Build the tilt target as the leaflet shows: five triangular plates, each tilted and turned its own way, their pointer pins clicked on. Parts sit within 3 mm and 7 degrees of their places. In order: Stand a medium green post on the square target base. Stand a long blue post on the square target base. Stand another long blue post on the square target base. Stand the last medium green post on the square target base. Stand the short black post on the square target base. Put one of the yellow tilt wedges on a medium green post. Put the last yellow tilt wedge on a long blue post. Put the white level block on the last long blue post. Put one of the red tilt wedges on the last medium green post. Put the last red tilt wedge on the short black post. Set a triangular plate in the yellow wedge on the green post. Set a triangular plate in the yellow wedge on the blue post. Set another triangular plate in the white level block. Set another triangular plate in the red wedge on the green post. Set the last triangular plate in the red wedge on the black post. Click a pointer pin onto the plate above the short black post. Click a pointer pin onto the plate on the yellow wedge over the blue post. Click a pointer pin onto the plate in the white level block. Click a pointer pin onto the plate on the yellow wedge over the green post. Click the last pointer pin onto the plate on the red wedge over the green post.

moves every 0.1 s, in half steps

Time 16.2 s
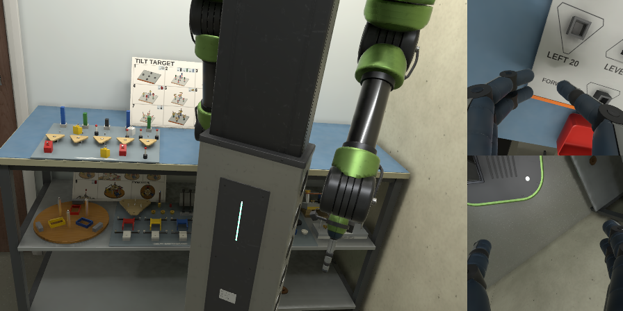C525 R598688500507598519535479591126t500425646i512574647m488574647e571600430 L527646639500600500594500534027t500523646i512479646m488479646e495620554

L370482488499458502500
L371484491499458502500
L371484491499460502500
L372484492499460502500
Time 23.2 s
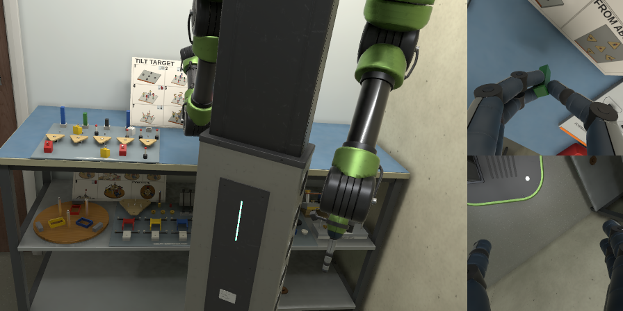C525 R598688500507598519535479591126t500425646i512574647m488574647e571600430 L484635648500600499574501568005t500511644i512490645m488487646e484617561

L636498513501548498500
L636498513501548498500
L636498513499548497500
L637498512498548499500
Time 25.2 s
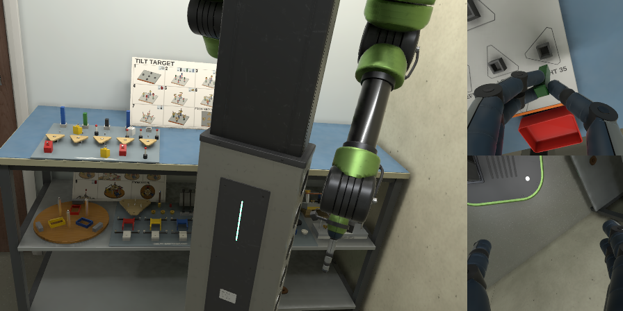C525 R598688500507598519535479591126t500425646i512574647m488574647e571599430 L575638657500600500596500473005t500511645i512491645m488488646e520597586

hold
hold
L497498498
hold
hold
L498498499
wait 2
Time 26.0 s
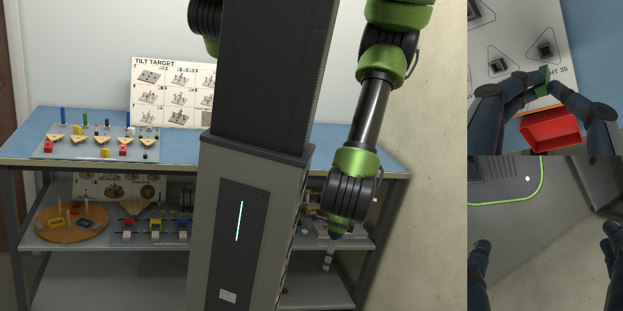C525 R598689500507598519535479591126t500425646i512574647m488574647e571600430 L575638658500600500596500473005t500511645i512491645m488488646e520597586

L503500507500502500500
L505504515501504503500
L510508525501508506500
L511512531502510508500
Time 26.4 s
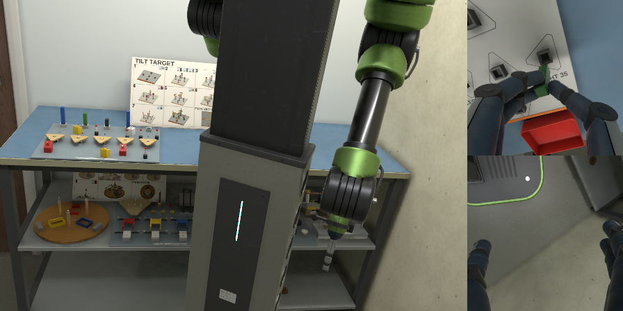C525 R598689500507598519535479591126t500425646i512574647m488574647e571600430 L576640661498600500595502470005t500511645i512491645m488488646e521594589

L508512524502510508500
L506510513
L502506504
L500504500
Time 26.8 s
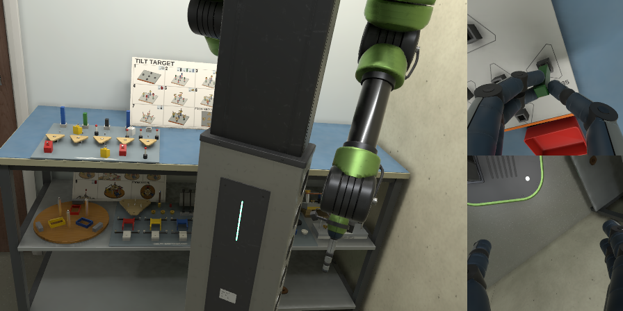C525 R598689500507598519535479591126t500425646i512574647m488574647e571599430 L577642664495600500594505466005t500511645i512491645m488488646e524589592

hold
hold
hold
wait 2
L499502497
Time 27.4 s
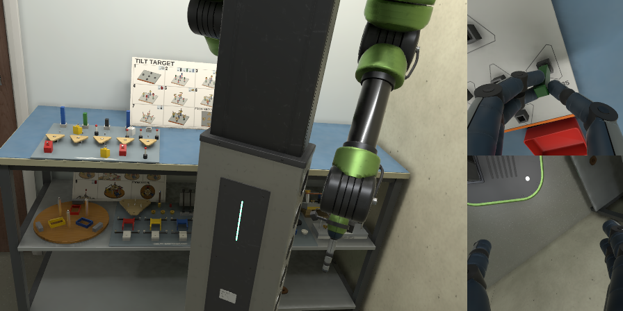C525 R598689500507598519535479591126t500425646i512574647m488574647e571599430 L577642664495600501594505466005t500511645i512491645m488488646e524589592

L499504497
L499506497
L498508499
L498510499
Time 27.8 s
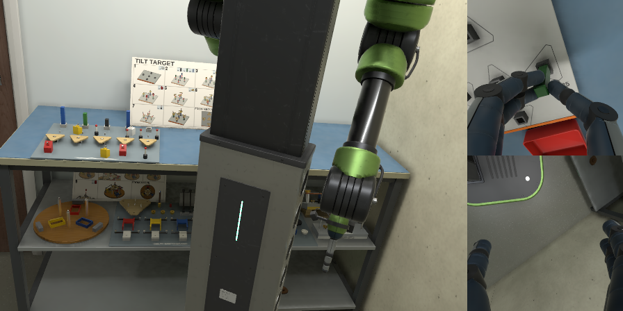C525 R598689500507598519535479591126t500425646i512574647m488574647e571599430 L577644663495600501594505466005t500511645i512491645m488488646e524589592

L498512499
L498512499
L498512499
L499512497
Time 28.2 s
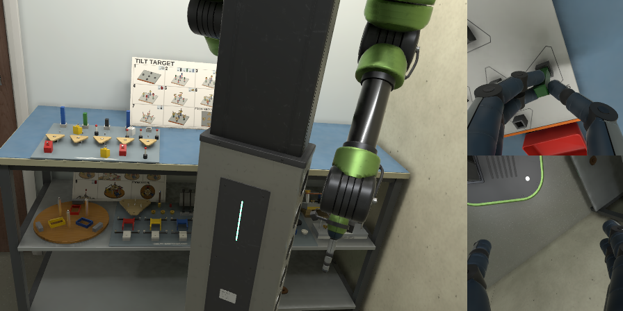C525 R598689500507598519535479591126t500425646i512574647m488574647e571599430 L577646664495600501594505466005t500511645i512491645m488488646e524589592

L499510497
L499508497
Li500502500m500511496
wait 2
Lt500497499i500501500m500505498
Lt500499500i500500499m500499500
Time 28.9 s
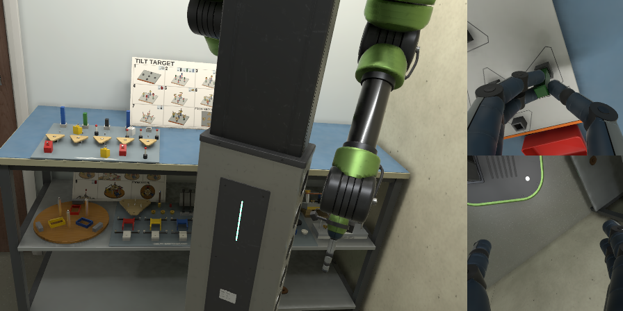C525 R598689500507598519535479591126t500425646i512574647m488574647e571600430 L577647664495600501594505466005t500511645i512491646m488488646e524589592

Lt500502500i500498500m500498500
Lt500503500i500497500m500497500
Lt500504500i500495500m500497500
Lt500508500i500491500m500493500
